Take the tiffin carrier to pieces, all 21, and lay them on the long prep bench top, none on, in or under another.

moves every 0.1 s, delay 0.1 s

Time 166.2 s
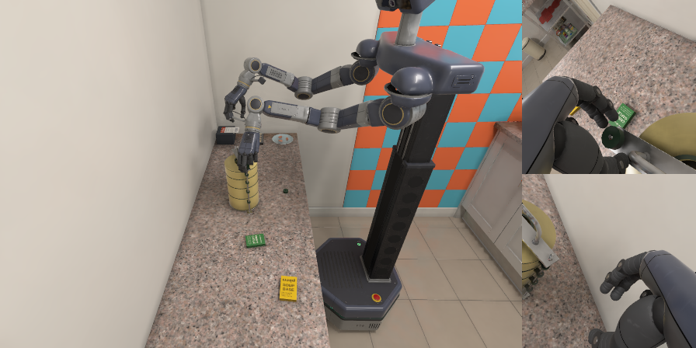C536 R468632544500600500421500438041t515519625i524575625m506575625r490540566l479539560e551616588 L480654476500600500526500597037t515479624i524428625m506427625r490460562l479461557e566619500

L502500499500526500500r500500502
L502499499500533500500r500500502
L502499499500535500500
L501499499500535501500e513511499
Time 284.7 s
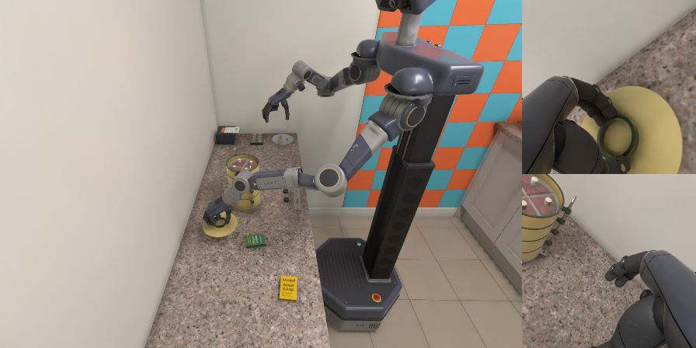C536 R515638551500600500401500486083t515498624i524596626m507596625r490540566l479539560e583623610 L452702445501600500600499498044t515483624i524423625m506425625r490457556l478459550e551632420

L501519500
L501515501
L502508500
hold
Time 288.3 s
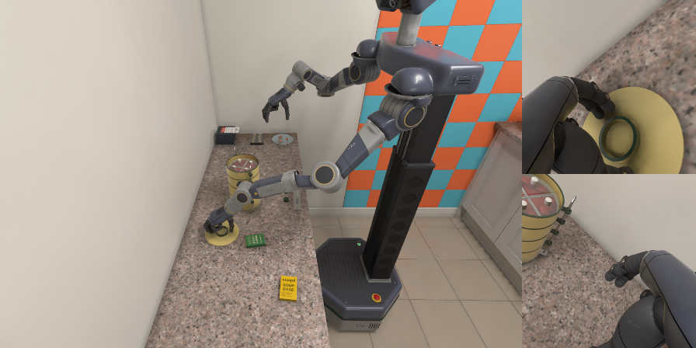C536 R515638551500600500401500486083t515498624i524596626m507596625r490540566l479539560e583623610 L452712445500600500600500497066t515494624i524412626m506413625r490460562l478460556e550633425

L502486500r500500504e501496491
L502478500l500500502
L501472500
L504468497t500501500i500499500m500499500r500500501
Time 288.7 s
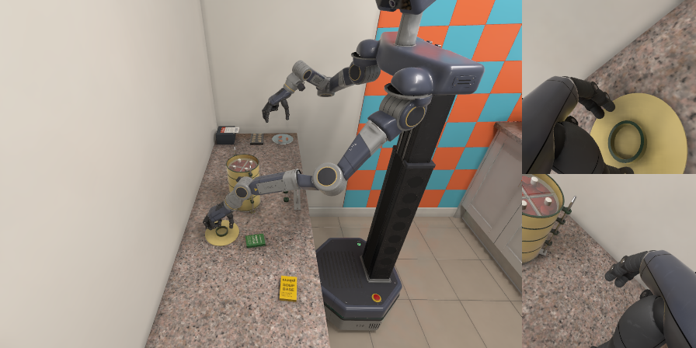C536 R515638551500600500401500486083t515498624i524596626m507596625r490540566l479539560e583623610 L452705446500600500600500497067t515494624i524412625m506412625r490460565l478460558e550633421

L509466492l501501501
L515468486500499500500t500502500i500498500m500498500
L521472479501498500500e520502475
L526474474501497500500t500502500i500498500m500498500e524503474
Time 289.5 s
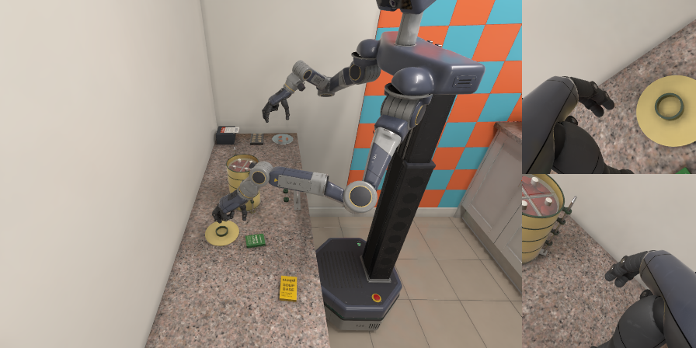C536 R515638551500600500401500486083t515498624i524596626m507596625r490540566l479539560e583623610 L471678427499600500600501504074t515498625i524409626m506409625r490460566l479461559e571635400

L530476471500497499500m500498500
L529476471500497499500t500502500i500498500m500498500e524499485
L529476471500497499500e523497485
L528477472500497500500t500502500i500498500m500498500e522497488
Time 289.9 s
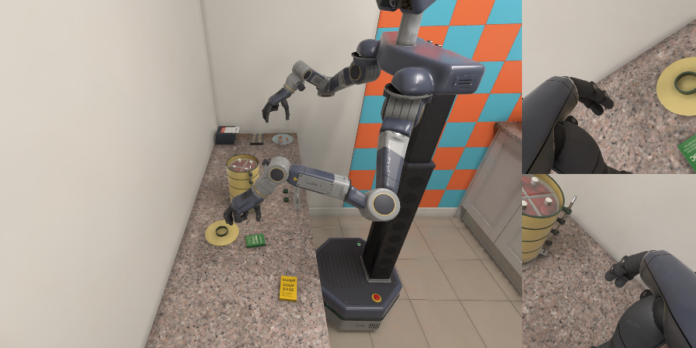C536 R515638551500600500401500486083t515498624i524596626m507596625r490540566l479539560e583623610 L484667414499600500600501509078t514500624i524407626m506407625r490460566l479461559e583636393

L527477473500498500500
L524479476500498499500t501502500i500498500m500498500
L520482480500498499500
L515486484500498499500
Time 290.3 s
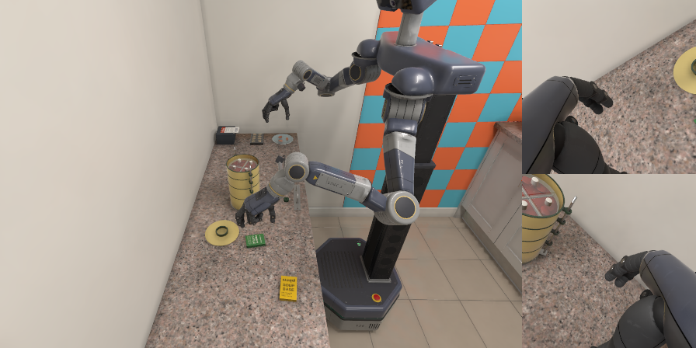C536 R515638551500600500401500486083t515498624i524596626m507596625r490540566l479539560e583623610 L494658403499600500599501512082t515502624i524405626m506405625r490460566l479461559e591635389

L511490489
L507494494
hold
hold
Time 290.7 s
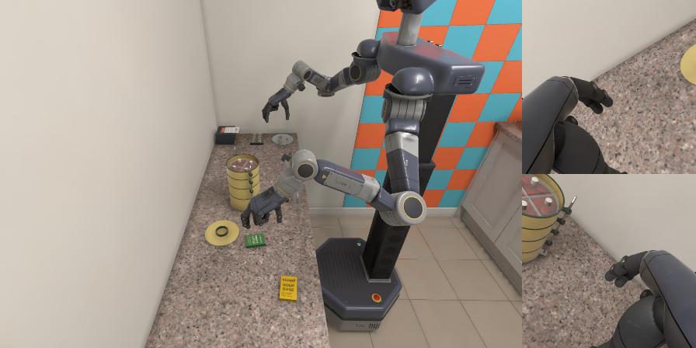C536 R515638550500600500401500486083t515498624i524596626m507596625r490540566l479539560e583623610 L497655400500600500599500513083t515502624i524404626m506404625r490460566l479461559e593634388

L501500500
hold
Rt500499500i500502499
Rt500491499i499511496m499506499r500499505l500500501
Rt500479493i498523489m499518493r498509529l500500515
Rt500472486i498528485m498525489r495545547l497520540
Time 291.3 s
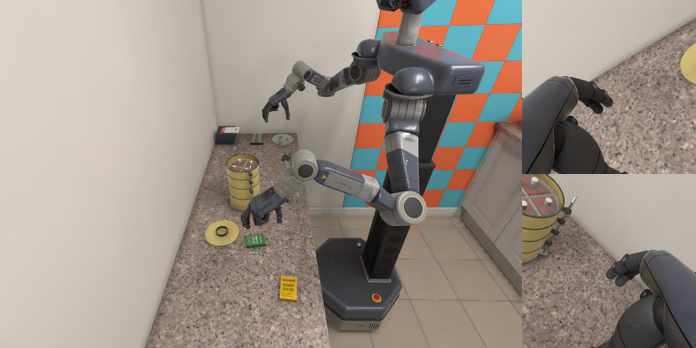C536 R515638551500600500401500486096t515488623i523607622m506603623r490540576l479538564e583623610 L497655400500600500599500513083t515502624i524404626m506404625r490460566l479461559e593634388

Rt500476484i498522486m498524487r494578536l492562538
Rt499486488i499513491m498516491r498573512l489583508
Rt500494493m499510493r503544493l491564484
Rr503518492l498529480
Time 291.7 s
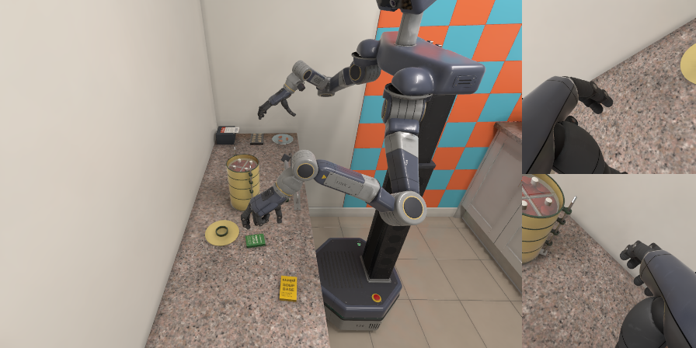C536 R515638551500600500401500486096t514464607i521629608m504628610r486620611l468618592e583623610 L497655400500600500599500513083t515502624i524404626m506404625r490460566l479461559e593634388

Rm500502498r502511494
Rt500500501i499499501m500499500
Rt500505505i498494506m500481507r500495503l501499501
Rt502512511i496485512m500442501r499459510l501483514
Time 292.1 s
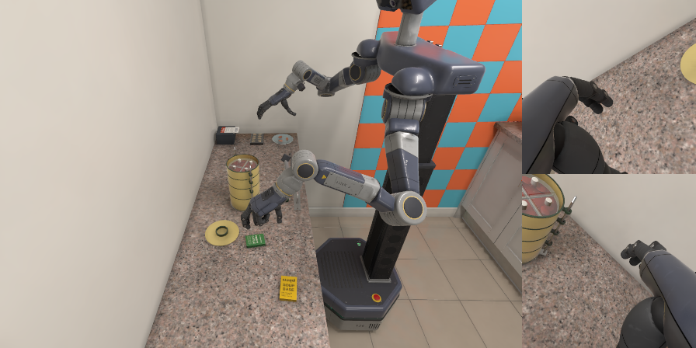C536 R515638551500600500401500486096t515465608i520628609m504626610r488629606l469624585e583623610 L497655400500600500599500513083t515502624i524404626m506404625r490460566l479461559e593634388

Rt502518514i495480514m501423478r501420488l506441518
Rt501519512i496482511m502438462r502424464l509420489
Rt501513506r502456456l507438460
Rt498507503m501492485l504474461
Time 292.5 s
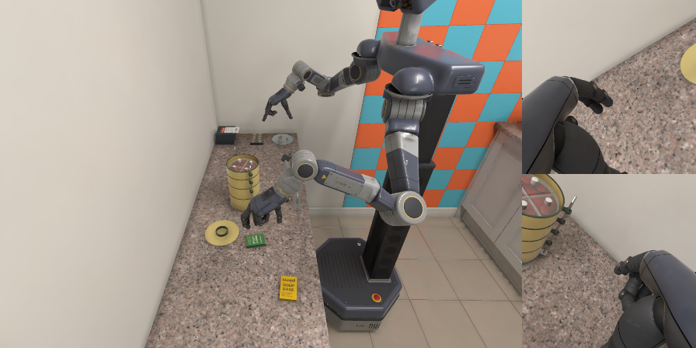C536 R515638551500600500401500486075t517486622i515607623m505546581r489543579l478542581e583623610 L497655400500600500599500513083t515502624i524404626m506404625r490460566l479461559e593634388

Rm501498494l501497480
hold
Rr500500498l501500497
Rr500500498l500500498 Lt500501500i499498500m500504500
Rr500500498 Lt500504500i497495500m499522494
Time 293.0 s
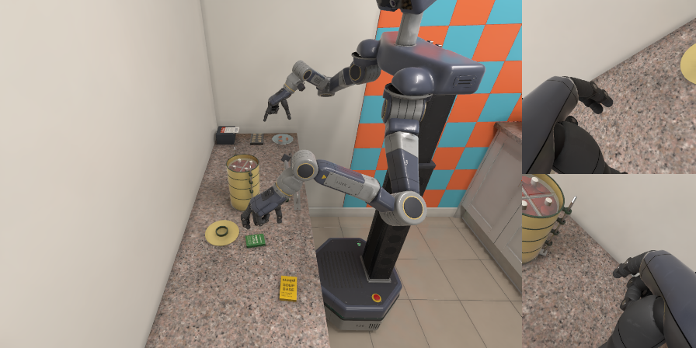C536 R515638551500600500401500486072t515488623i515606623m506544575r490541569l479539561e583623610 L497655400500600500599500513083t515502624i524404626m506404625r490460566l479461559e593634388

Rr500500498 Lt500507499i494493499m499545474
Rr500500498 Lt500508499i493493498m500544457
Lt500506499m499527458
Li498497499m500507477
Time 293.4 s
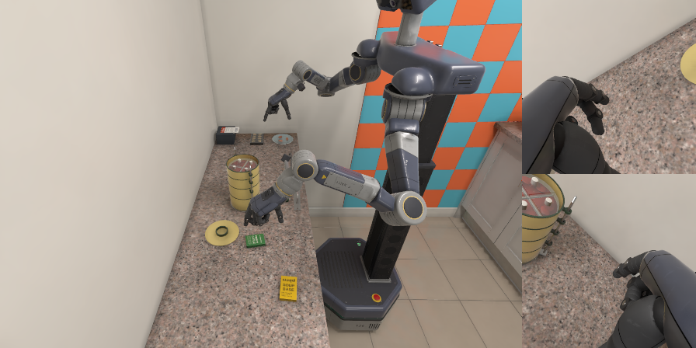C536 R515638551500600500401500486072t515488623i515606623m506544575r490540567l478539560e583623610 L497655400500600500599500513071t515510624i518396624m505453591r490460566l479461559e593634388

Li499499500m501502493
Li499500500m501501497
hold
hold
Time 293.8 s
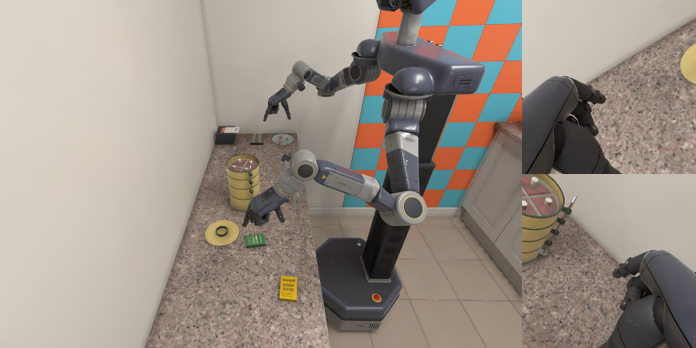C536 R515638551500600500401500486072t515488623i515606623m506544575r490540566l478539560e583623610 L497655400500600500599500513071t515512623i515395624m506457576r490460566l479461559e593634388

R494500496498499500500t500502501i500497501 L500497507502499501500t500499500i500501500
R486501492497497499500t500505501i500493502 L499495516503497501500t500496501i500505501m500500499r500500499
R478502489495496498500t500506502i500494502 L498494525504496501500t500498501i500503501r499500500
R472502487493495498500t500504501i500492501 L498492532506496502500t500494502i500501501e490503504
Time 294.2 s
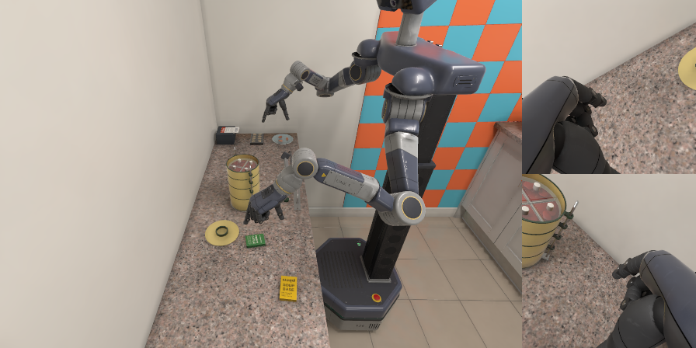C536 R510638548501600496401501483067t515490624i515601625m506544575r490540566l478539560e579623608 L496654405499600503599500516065t515510624i515402626m506457574r490460566l479461559e591635390

R466502485492494498500t500505500i500494500e478496490 L497490538507495503500t500488502i500506501m500500498r500500498l500499499e488503505
R461502482491494498500t500507500i500492500e474494487 L498489542508494503500t500491500i500504499m500500501r501500500l500500501e485504508
R459503481491493498500t500510500i500496500e473495484 L497490544508494502500t500493499m500500501l500500501
R459504480490493498500i500492500e473496481 L496490544508494502500t500494499i500503499r500500501
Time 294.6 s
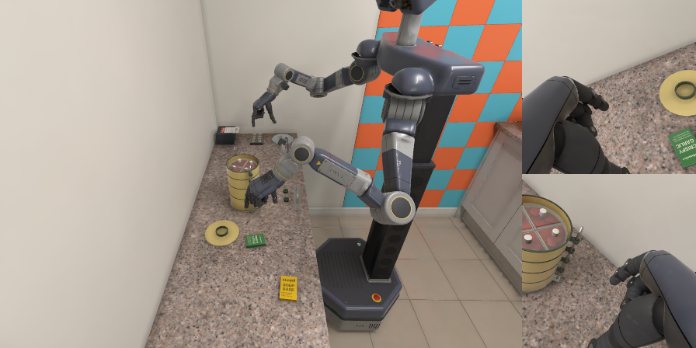C536 R494640540507599484403503474054t515499626i515592625m506544575r490540566l478539560e567621602 L494650422495599514597502524052t515499625i515407626m506457574r490460565l479461559e585637393

R460504481490493498500t500505499i500496500 L495490544508494503500t499500500i500502500
R460503482490493498500t500509500i500493500 L496490543508494503500t500494501i500509501m500500498r499500499l500500499
R460502481491494498500t500510500i500490500 L496490543509494503500t500498500i500503500m500499500r499500500l501500500
R461503480491494498500t500510500i500489500 L496491543509494502500t500491500i499510500e478501515
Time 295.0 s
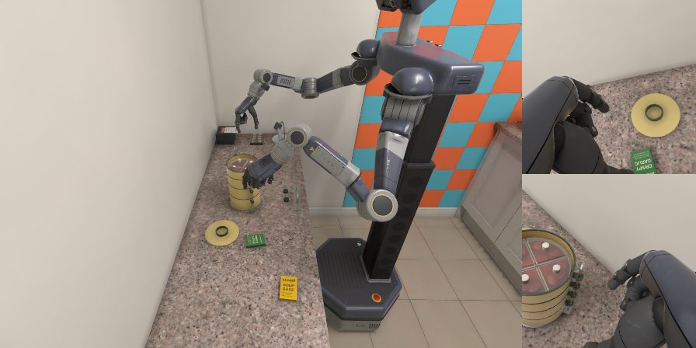C536 R475641531514595471407502463041t515508625i515585626m506544575r490540566l478539560e554618592 L492645442489596525594502534045t515495625i515412626m506457573r490460566l478461559e576639400

R469510480492495499500t500508500i500494500 L497493543508494502500t500492499i500509499m500500501r500500501e478499515
R480517481494496500500t500507500i500495500 L497495541507494503500t500491500i500510500e480501517
R492522484497498500500t500500499i500496499m500500499 L496503537506496502500t500491500i500505500e486504517
R500523488t501507498i501488498m500500497r500500498l500500498 L496512531505497502500t500498500i500505500e493506516
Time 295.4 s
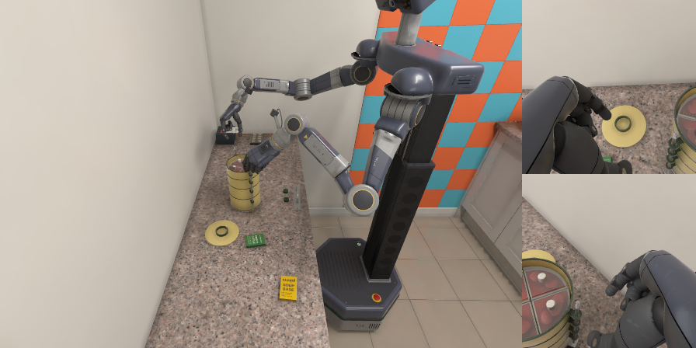C536 R463647522519591463410500456026t515518625i515575626m506544575r490540566l478539560e547617581 L489643461483592535591501542031t515485625i515422625m506456574r490460566l479461560e568640407

R504520492t500501500i500498500m500500499r500500499l501500500 L496518522t500498500i500504500
R505515494t500509499i500494499m500500499r500500498l501500499 L497521515
R503508497t499499501i499505501m500500502r500500501l500500501 L498518510t501492499i501507499m500500499r500500498l500500499
Rt500499500l500500501 L499514507501500500500t500497500i500501500m499500500r500499500l500500499
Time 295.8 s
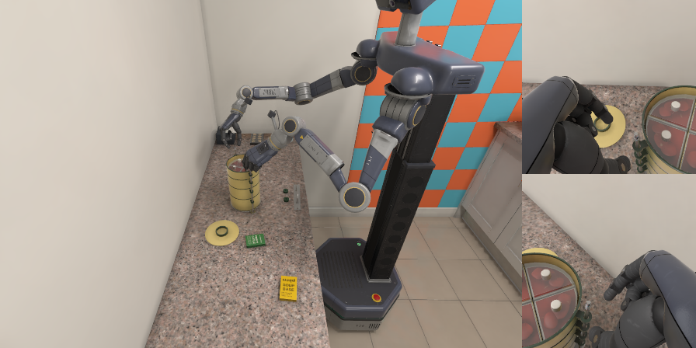C536 R464655518519591462410500456017t515523624i516568624m506544573r490540565l479539559e549621580 L487651470481591538590500544025t515482625i515427626m506457574r490460566l479461560e569643412

R501499500499500500500 L500507503m500500501r500499500l500499500
L501502500m500500501r500500501l500500501
hold
hold
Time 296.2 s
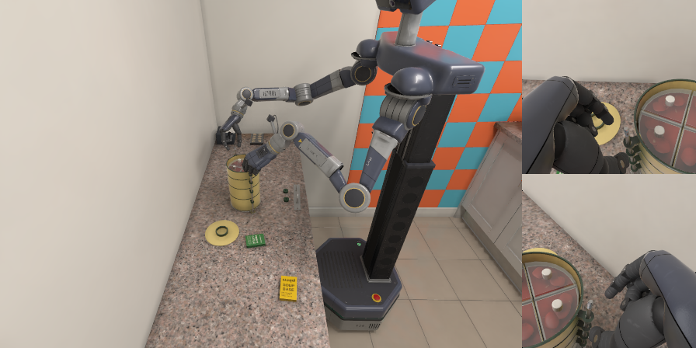C536 R464655518519590462410500456022t515521624i515573625m507544575r490540566l479539560e549621580 L487654472481590539590500544022t515479625i515427626m506457575r490460566l479461560e570644412

L501499500
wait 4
R502505498i500499500 L500505501
R503511496t500501500 L499510503t500499500
R504513495t500505499i500494499m500500499r500500499l500500499 L499512504499500500500
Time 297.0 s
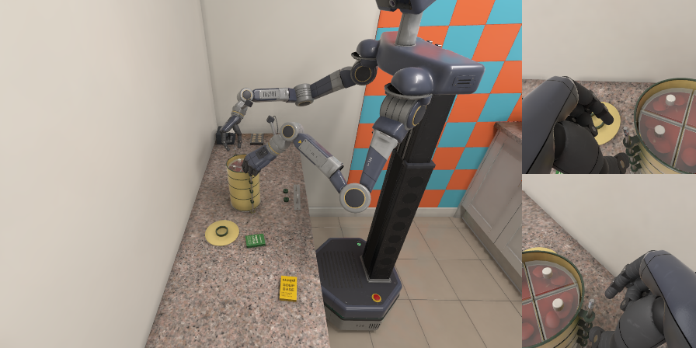C536 R464658517519590462410500456022t515521624i515573625m507544575r490540566l479539560e549622579 L486657472481590539590500544022t515479625i515427626m506457575r490460566l478461560e570645413

R505513495501499500500t500501500i500499500r500500499l501500500 L499512504i500501500
R505514495t500505499i500494499 L499511505e499501501
R504512495t500499501i500502501m500500501r500500501l500500501 L499511505e499500501
R503507497 L499510504
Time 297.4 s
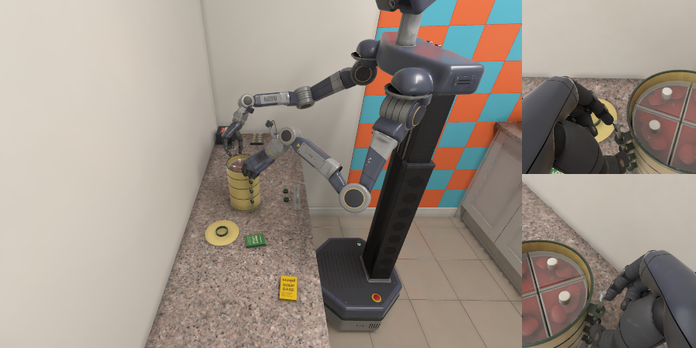C536 R466664515519591462410500455016t515525624i515568625m507543574r490540566l479539559e550625578 L485662474481591538590500544021t515479625i515428626m506457575r490460566l478461560e571645414

L500508504
Rt500499500i500501500 L500505502
R501499500
hold
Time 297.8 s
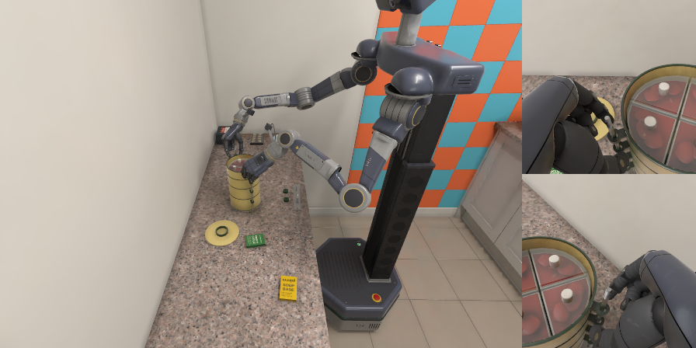C536 R466665515519591463411500455020t515523624i515572626m507543575r490540567l478539560e550625577 L485665475481591538590500544021t515479625i515428626m506457575r490460566l478461560e571646415

hold
Rt500504500i500495500 L502498500t500495500i500505500
R502498500t500503500i500495499m500500499r500500499l500500499 Lt500495499i500504499m500500499r500500499l500500499
Rt501509499i501490498m500500497r500500497l501500498 L501498500t500490498i500509498m500500497r500500498l500500498
Rt500504500i500494500m499500500r500500499l501500500 Lt500495500i500505500m500499500r500500499l501500500
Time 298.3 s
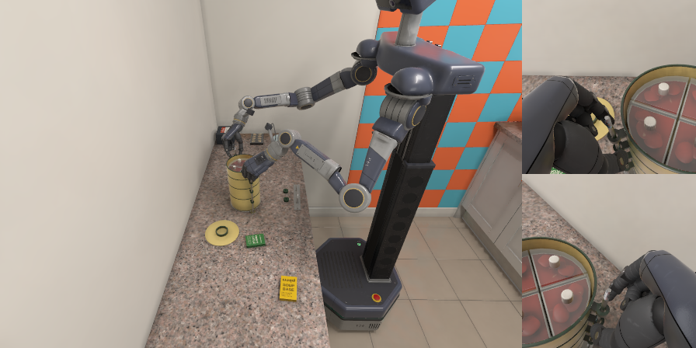C536 R466664515519591463410500455015t515525624i515567625m507544574r490540566l478539559e550625577 L485664475481591538590500544015t515474624i516432625m506457574r490460566l478461560e571646415

Rt500503500i500497500r500500501 Li500502501m500500501r500500501
Rt499502501i499498501m500500502l500500501 Lt500499501i500501501r500500501
Rt499503500i500496500 Lt500497500i500504500
Rt500504500 Lt500495500i500505500
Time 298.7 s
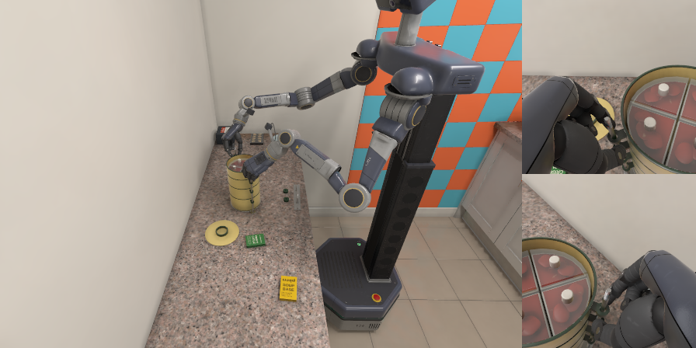C536 R466664515519591463411500455008t515530624i515562626m506543574r490540566l479539560e550625577 L485664475481591538590500544008t515470625i516436626m506457574r490460566l479461560e571646415

Rt500505500i500499500 Lt500495500i500505500
Lt500498500i500501500
Rt500501500i500497500 Lt500494498i501507498m500500499r500500499l500500499
Rt501505498i502491498m500500498r500500499l500500499 Lt501488495i502513495m500500497r500500497l500500497
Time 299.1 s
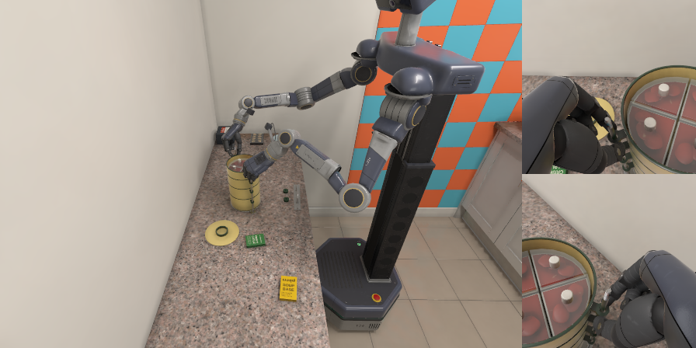C536 R466664515519591463411500455004t515534625i515562626m506543575r490540566l479539560e550625577 L485664475481591538590500544004t515467625i516439626m506457574r490460566l479461560e571646415

Rt501506498i502489497m500500497r500500497l501500497 Lt501483494i503518493
Rt501507498i502491497m500500497 Lm500500497r500500497l501500497
R502499499t501509498i501490497m500500497r500500497 Lm500500497r500500497l501499497
Rm500500497r500500497l500500497 Lt503486496i502513496m500500497
Rt501511497i501489497m500500497 Lt503491498i501508498m500500497r500500497l500500498
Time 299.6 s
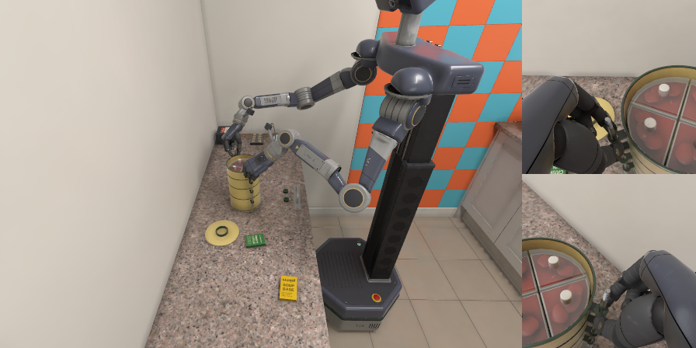C536 R466664515519591463410500455002t515534624i516559626m507544571r490540563l479539557e550625577 L485664475481591538590500544002t514466624i516441625m506456570r490460561l479460555e571646415

Rt502512496i502487496m500500497r500500497 Lt503493498i501507498m500500497r500499497l500500498
Rt502515495i503485494m500500497r500500497l501501498 Lm500500497l500500498
R502497500t502516494i503483493m500500497l501501498 L501497500m500500497r500499498l500499498
R502494500t502517494i503482493m500500497r500501497l500501498 L501495500m500500497r500499498
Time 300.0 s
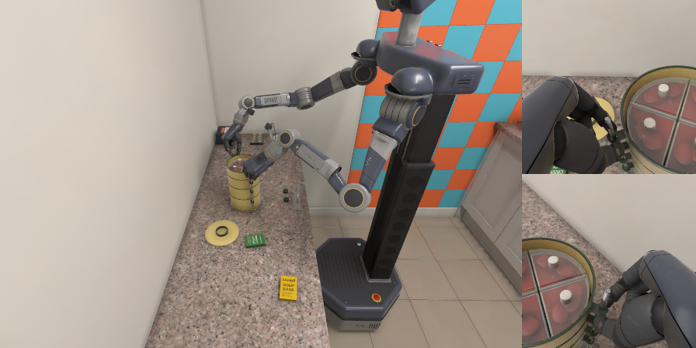C536 R466664515519591463410500455001t515535624i516559626m507544567r490540559l479540554e550625578 L485664475481591538590500544003t515467624i516440625m507456566r490459558l479460553e571646415

R502492499m500500497 L501493500t502491497i501508497m500499498l500499499
R502491499t503515495i503483494l500501499 L501492500t502489497i501510497m500499498r499499499l500499499
R502491499 L501492500t503488496i502512496r499499499
R502491499m500501499r499501499l500501499e498494503 L501492499t503486496i502513496
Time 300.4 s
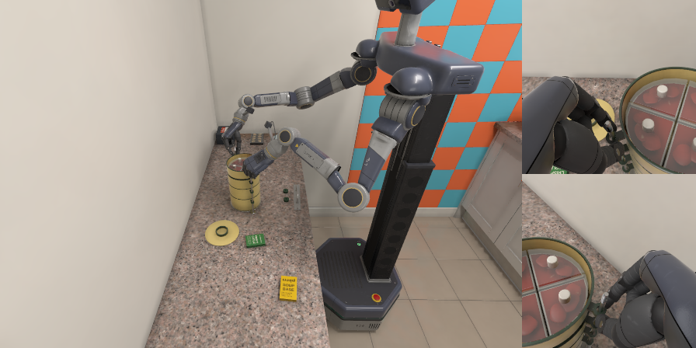C536 R466662515519591463411501455000t514536624i516558625m507544564r490541557l479541552e550624578 L484662475481591538590500544003t515466624i516440625m507455563r490458557l478459551e569645414

R502491499 L501492499t502492498i501508498r500499499
R502491499 L502492499t502490497i501509497
Rt504515494r500502499 Lt502488496i502511496
Lt501487496i502513495
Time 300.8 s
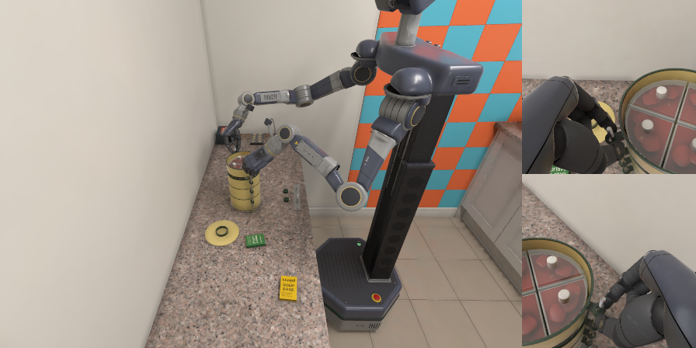C536 R466659515519591463411501455000t514536624i516558626m507545563r490542556l478542551e549623579 L484659475481591538590500544002t516466624i516441625m507455563r490457556l478459551e568644414

Lt501485495i502514495
Lt501484494i503515494
hold
R502500498 L501501498
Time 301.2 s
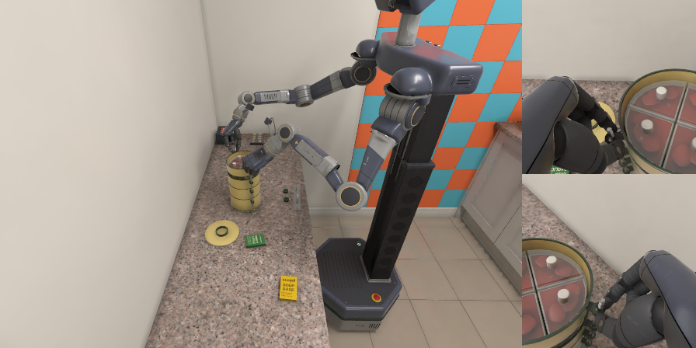C536 R466659515519591463411501455000t515537623i516557626m507545563r490543556l478542551e549623579 L484659475481591538590500544001t517465624i516442625m507455563r490457556l478459551e568644414

R502502498 L501503498
R502504498 L502505497
R502505498 L502506497
R501505499 L502506498
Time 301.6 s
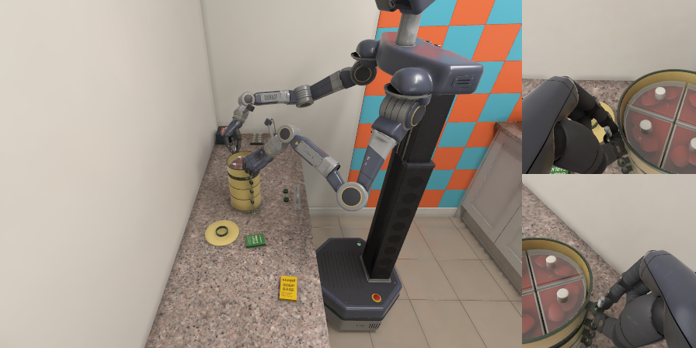C536 R466661515519591463411500455000t515537623i516557625m507545563r490543556l478542551e550623579 L484660475481591538590500544000t517464623i517443625m507455563r490457556l478459551e569645415

R501504499 L502506498
R503504497t502511497 L502505498
R503504497 L502505498t500490497i501511496
Rt502504499i501496498m500500502r500499502l500499501 L502503498t500497499i500504499
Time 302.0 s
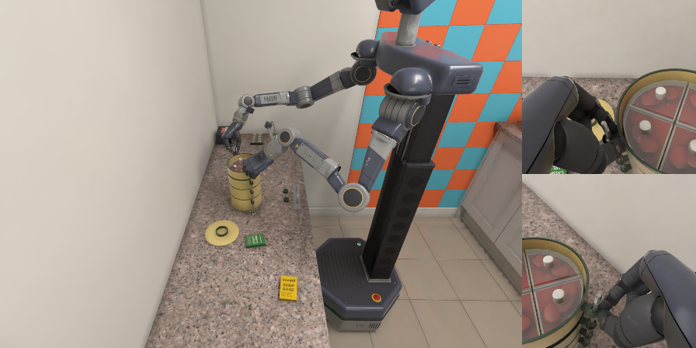C536 R466663516519591463410500455000t513542622i517552624m507545563r490543556l478542551e550624578 L484663475481591538590500544000t517463623i517443625m507455563r490457556l478459551e571646415

Rt502492501i499508500m500497504r500499503l501499503 Lt500501500i500499500
Rt502484502i498516501m499499509r500498508l501498507 Lt500502500i500498500
R502499497t502483503i498516502r500499505l500499505 Lt500503500i500497500
Rt502486502m500501505 Lt500504500i500496500
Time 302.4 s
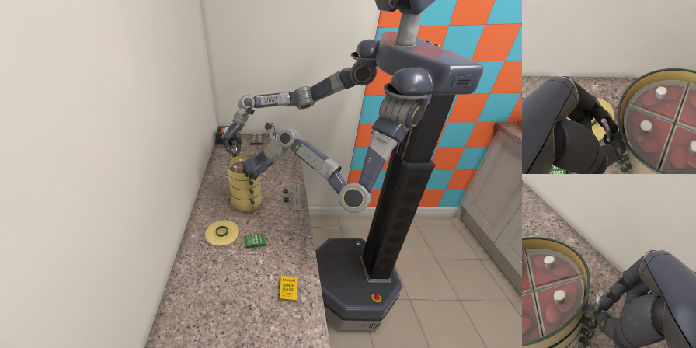C536 R466664515519591463411500455000t513535623i516559624m507543568r490542560l479540554e550624578 L485664475481591538590500544002t517465624i517441625m507455563r490457556l478459551e571646415

Rt501493500m500500502r500500502l500500502 Lt499508500i499492500m500502503r500500503l500500503
Rt500499500i500501500m500500502l501499502 Lm500502507r500501504l500501503
Rr500500502l500500502 Lt499505501m500501509r500502507l501502506
Rt500502500r500500502l500500501 Lr500501504
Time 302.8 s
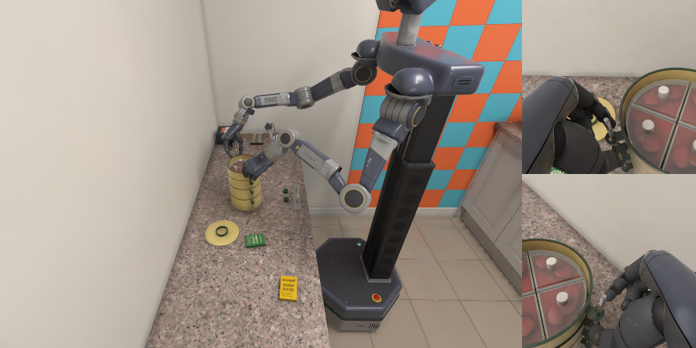C536 R466664515519591463411500455018t515523624i515569626m506544574r490541564l479539559e550624578 L485664475481591538590500544013t516473624i516433625m507457568r490458559l478459554e571646415

Li499499500m500499504r500499503l500500503
Rr500499501 Lt499501500r500500502l500500502
Lm500500502r500500502l500500502
hold
Lr500501501
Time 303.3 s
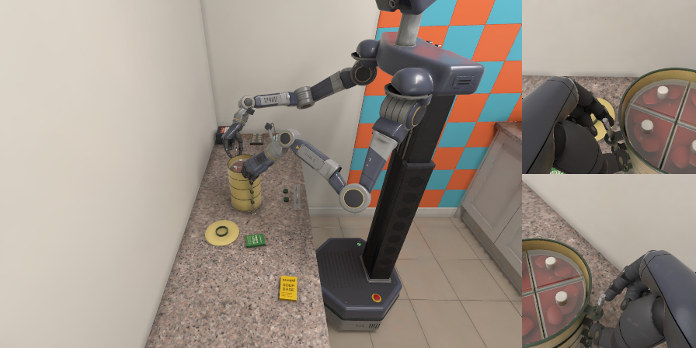C536 R466664515519591463411500455017t515525624i515569626m506544574r490540566l478539559e550624578 L485664475481591538590500544016t515475624i515431625m507457574r490459565l478461559e571646415

Rt500501500i500498500 Lt500498500i500502500r500501502
R503500499500501501500i500499500 L501500500500502500500t500495499i500503499r500501501e498497496
R505500497500502501500i500499500 L500501501500503500500t500499500i500501500
R505500497500502500500 L500501500500502500500t500495499i500504499m500500499
R505500497499502500500i500498500 Lt501490498i501509498m500500497r500500497l500500498
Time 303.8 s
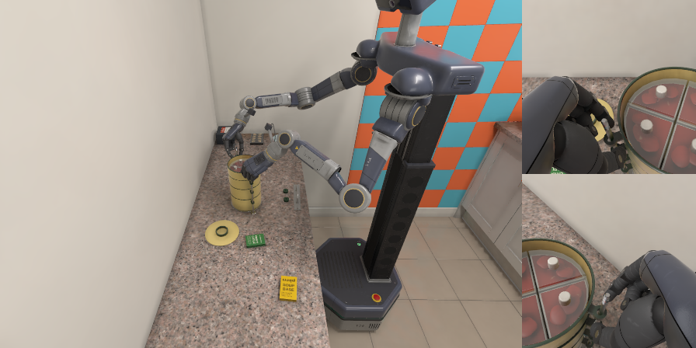C536 R467664514518591462410500457015t515525624i515568626m506544574r490540566l478539559e551626579 L484664475482591538591500541012t515472624i515433625m507457574r490460566l478461559e571646414

R505501497499502500500t500501500i500499500 Lt500499500i500500501m499500500r500500501l501500500
R505500497500502500500 Lt500505501r500500501
R504500498 Lt499508502l500500501
Lt500504501
